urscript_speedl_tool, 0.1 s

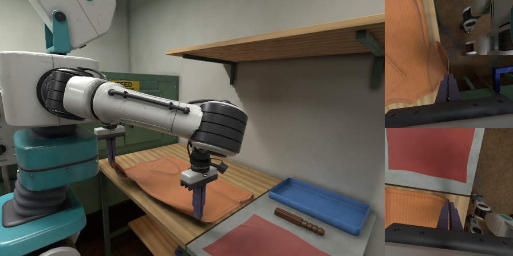R 34 438 626, 0 100 0, -74 0 -67, 4. L -381 376 933, 0 100 1, -74 1 -67, 3. Base. Camera 1257, 1 21 98, 100 -3 0

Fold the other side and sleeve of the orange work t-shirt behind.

speedl(in_tool([-0.001, -0.020, -0.030, 0.00, 0.00, 0.00]), a=5) # right
rq_move(243) # right
speedl(in_tool([0.007, -0.097, -0.092, 0.00, 0.00, 0.00]), a=5) # left
rq_move(255) # left
set_base([0.000, 0.000, 0.00])
